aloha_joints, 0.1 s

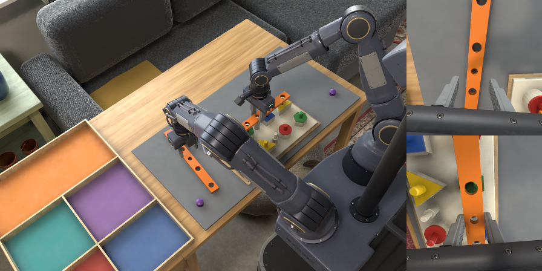R joints -21 42 11 94 -30 58 -40, 447 -8 95, 0 0 -100, 100 0 0, 32. L joints 7 36 4 88 -26 58 5, 517 267 81, 0 0 -100, -11 -99 1, 50. Torso joints 430. Base. Camera -159 672 1233, 48 -34 -81, -65 -75 -7
[0.124, 0.621, 0.074, 1.537, -0.462, 1.014, 0.081, 0.45, -0.368, 0.740, 0.200, 1.648, -0.519, 1.014, -0.705, 0.29, 0.430, 0.000, 0.000, 0.000]

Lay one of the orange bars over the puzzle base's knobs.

[0.124, 0.621, 0.074, 1.537, -0.462, 1.014, 0.081, 0.45, -0.368, 0.745, 0.198, 1.650, -0.521, 1.008, -0.702, 0.20, 0.430, 0.000, 0.000, 0.000]
